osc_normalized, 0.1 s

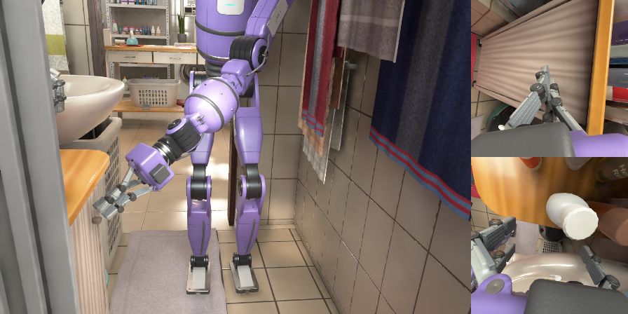R 439 -515 828, 0 0 -100, 0 -100 0, 128. L 579 -317 650, 49 -69 -53, 31 -43 85, 0. Camera 1324 -123 1026, -94 12 -33, 11 99 4

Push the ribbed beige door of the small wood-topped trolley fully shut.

[0.000, 0.000, 0.000, 0.000, 0.000, 0.000, -1.00, -0.003, -0.010, 0.000, 0.000, 0.000, 0.000, 0.99]
